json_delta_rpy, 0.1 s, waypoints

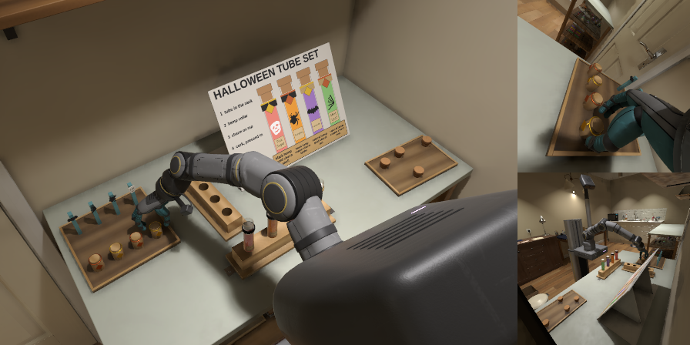R 607 148 55, -1 0 -100, 47 88 0, 44, tips 12 11 104, 20 67 105, 5 68 105. Base. Camera -74 297 960, 55 -38 -74, -57 -82 0

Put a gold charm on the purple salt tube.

{"arm": {"position": {"x": 0.2, "y": 0.8, "z": -6.0}, "rotation": {"roll": 0.0, "pitch": -0.4, "yaw": -0.6}, "thumb": {"thumb_x": 0.0, "thumb_y": 0.1, "thumb_z": 0.0}, "index": {"index_x": 0.0, "index_y": 0.1, "index_z": 0.0}, "middle": {"middle_x": -0.3, "middle_y": 0.2, "middle_z": 0.2}}, "base": {"forward": 0.0, "left": 0.9, "turn_left": 0.0}}
